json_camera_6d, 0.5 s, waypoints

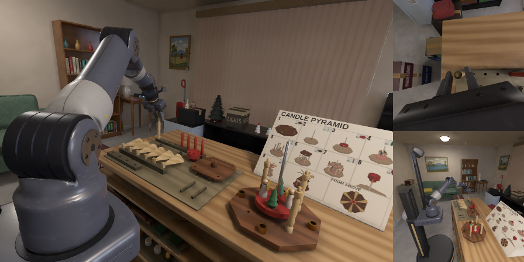R -204 -70 1075, 13 70 70, 92 18 -35, 31. Base. Camera 1287, 7 -95 -30
{"arm": {"position": [-0.204, -0.070, 1.075], "rotation": [0.372, -0.692, 0.619, 0.919, 0.181, -0.349], "gripper": 0.031}, "base": [0.000, 0.000, 0.000]}

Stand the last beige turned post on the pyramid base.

{"arm": {"position": [-0.204, -0.066, 1.076], "rotation": [0.371, -0.693, 0.619, 0.919, 0.181, -0.349], "gripper": 0.031}, "base": [0.000, 0.000, 0.000]}
